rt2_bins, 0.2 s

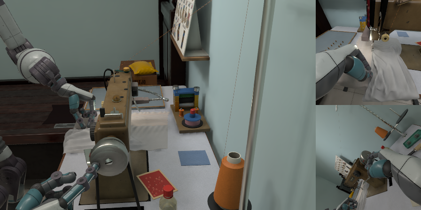R 515 -465 141, -3 100 7, 100 3 1, 0, tips 44 96 117, 46 141 147, 7 50 81. L 445 9 18, 18 -47 -87, -87 -49 9, 0, tips 23 -46 153, 25 -67 154, 9 -54 91. Base. Camera 750 -984 547, -3 91 -41, 100 3 -2

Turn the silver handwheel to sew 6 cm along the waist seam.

0 150 131 115 128 128 128 254 128 128 128 129 125 129 128 128 128 128 128 128 128 128 128 255 128 128 128 128 128 128 128 128 128 128 128 128
